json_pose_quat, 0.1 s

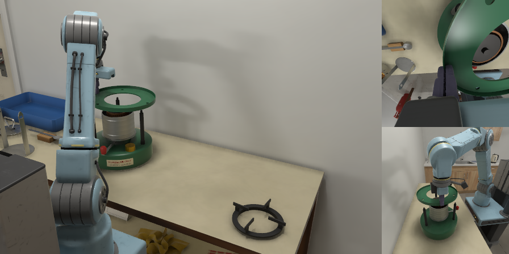R 494 307 246, 0 1 -100, 12 -99 -1, 2. Camera -473 -569 668, 82 41 -41, 46 -89 1
{"arm": {"position": [0.494, 0.307, 0.246], "rotation": [0.005, -0.998, -0.062, 0.000], "gripper": 0.002}}

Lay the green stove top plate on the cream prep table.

{"arm": {"position": [0.502, 0.258, 0.255], "rotation": [0.001, -0.998, -0.062, 0.000], "gripper": 0.000}}
